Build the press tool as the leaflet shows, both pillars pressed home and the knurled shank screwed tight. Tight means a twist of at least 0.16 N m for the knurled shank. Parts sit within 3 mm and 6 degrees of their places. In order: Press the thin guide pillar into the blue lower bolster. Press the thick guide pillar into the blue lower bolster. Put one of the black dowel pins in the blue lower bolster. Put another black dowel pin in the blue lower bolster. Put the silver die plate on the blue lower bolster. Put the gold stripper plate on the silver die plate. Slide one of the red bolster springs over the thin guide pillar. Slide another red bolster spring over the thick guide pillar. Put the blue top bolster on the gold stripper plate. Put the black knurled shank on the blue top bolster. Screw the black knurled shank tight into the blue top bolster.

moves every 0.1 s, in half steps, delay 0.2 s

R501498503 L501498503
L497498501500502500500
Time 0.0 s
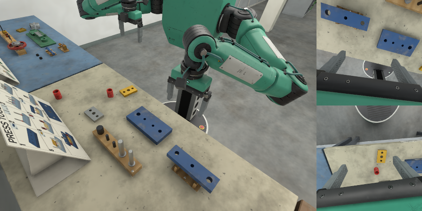C545 R468595463500600500579500439110e403578517 L525602351500600500421500561110e609585364

L494500499500506500496e495490497
L489502495500510500500
L487502491500514500496e490484497
L480502490500520500500e488478496
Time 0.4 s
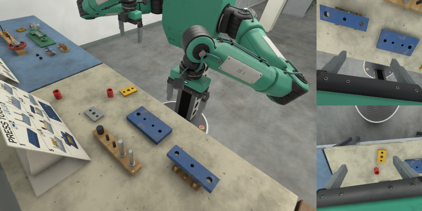C545 R468595463500600500579500439110e403578517 L523602350500600500424500565106e608584363

L477504488499524502495e484474496
L471508485500526500500e479472496
L469508482500530500494e473470495
L463510479499534502500e471468496
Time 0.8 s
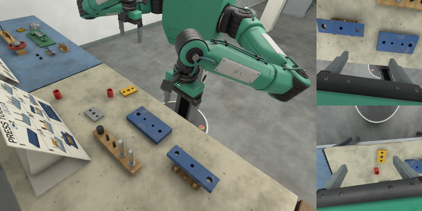C545 R468595463500600500579500439110e403578517 L518604347500600501436500577097e605578362

L460508477499536502495e465468498
L463508476497538501500
L462510478497538501494
L460510477500536500500
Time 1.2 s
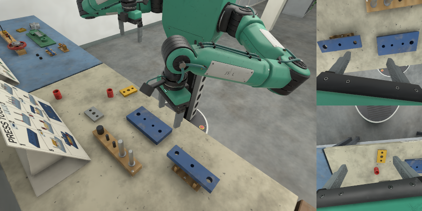C545 R468595463500600500579500439110e403577517 L509606342500600500459500591086e598572362

L459510475500536500494
L460510477499538502500
L462510478499538502494
L462510478497538501500
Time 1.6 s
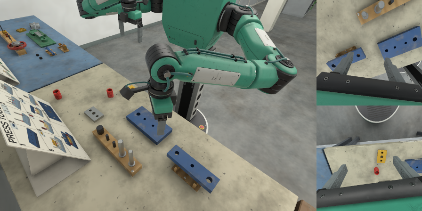C545 R468595463500600500579500439110e403577517 L500609336500600501487499599074e588572362

L462510478498538499495
L461512476500538500500
L462514478499536502494
L465518480497536501500
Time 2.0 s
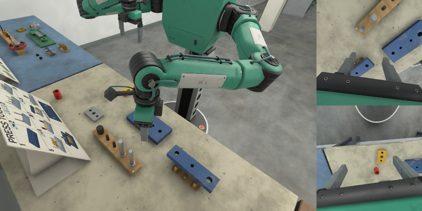C545 R468595463500600500579500439110e403577517 L491612331500600501516499599063e577572364

L470524480497538501495
L474530485499536502500
L479536489500534500496
L487534491500532500500
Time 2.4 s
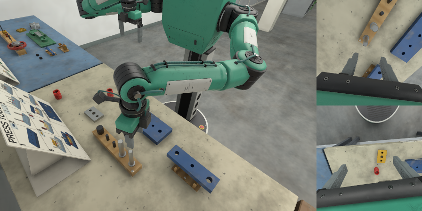C545 R468595463500600500579500439110e403577517 L484618326500600500543500590052e568573367

L491532495499528502497
L496528498497524501500
L498522499497520501500
L500516500500514500500
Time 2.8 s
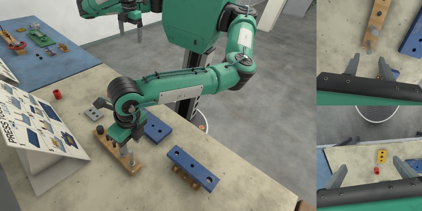C545 R468595463500600500579500439110e403577517 L481625324500600500562500579045e564576369

L502512501500510500500
L501506503500506500500
L503500504500502500503
L503498504e496494500
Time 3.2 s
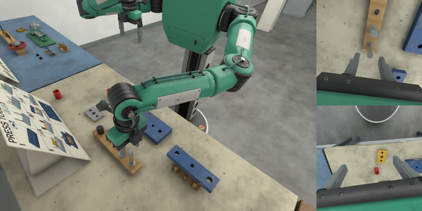C545 R468595463500600500579500439110e403577517 L481628324500600500568500573045e563577369

L504498502499500502496
hold
hold
hold
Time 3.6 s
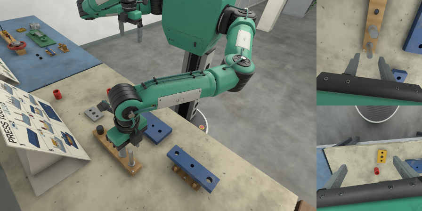C545 R467595463500600500579500439110e403578516 L481628324500600500569501573044e564576368

hold
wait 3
L504496505
hold
hold
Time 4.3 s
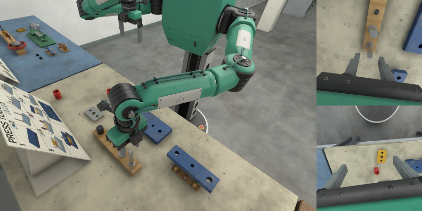C545 R468595463500600500579500439110e403578516 L481628324500600500569501573044e564576368

hold
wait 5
L502508501500500500497
L501520503500500500490
L503534504500500500494
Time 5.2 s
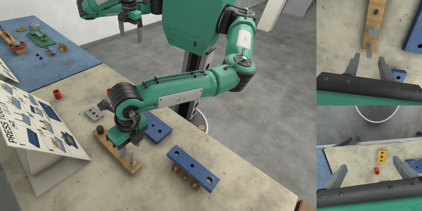C545 R468595463500600500579500439110e403578516 L481629324500600500569500573042e564577368

L503542504500500500495
L504544502
L502542501500500500496
L502534501
